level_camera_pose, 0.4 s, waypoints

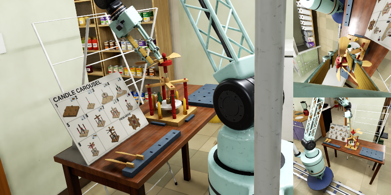R 1 252 1357, 52 85 -3, -74 47 49, 43. Base. Camera 579, -3 31 95, 99 11 0
R500563589552585497426547549043 B500500500

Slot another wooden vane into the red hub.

R490556578551585488436547561043
